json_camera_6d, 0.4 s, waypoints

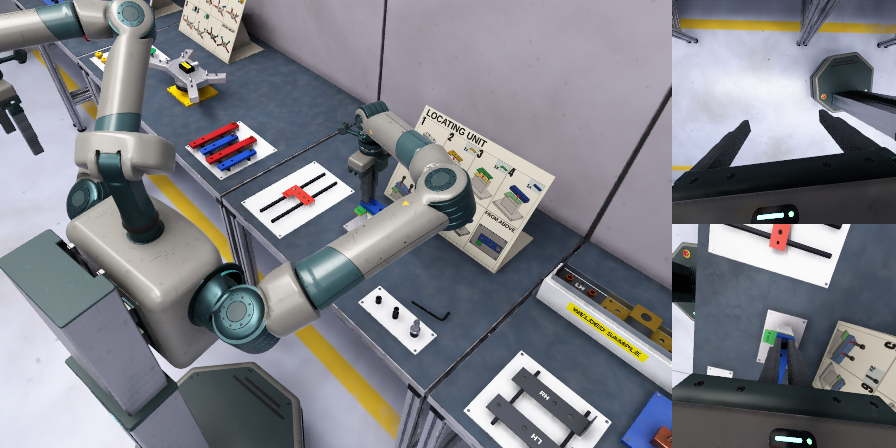R 90 -77 1354, 0 68 74, 66 -55 50, 12. L -787 -215 1227, 0 68 73, 78 46 -43, 128. Base. Camera 1069, 0 -68 -73
{"right": {"position": [0.090, -0.077, 1.354], "rotation": [-0.747, -0.487, 0.452, 0.664, -0.552, 0.503], "gripper": 0.012}, "left": {"position": [-0.787, -0.215, 1.227], "rotation": [0.627, -0.571, 0.529, 0.779, 0.458, -0.428], "gripper": 0.128}, "base": [0.000, 0.000, 0.000]}

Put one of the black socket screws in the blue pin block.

{"right": {"position": [0.090, -0.075, 1.354], "rotation": [0.237, -0.715, 0.657, 0.971, 0.171, -0.165], "gripper": 0.000}, "left": {"position": [-0.787, -0.215, 1.228], "rotation": [0.627, -0.572, 0.528, 0.779, 0.459, -0.427], "gripper": 0.128}, "base": [0.000, 0.000, 0.000]}
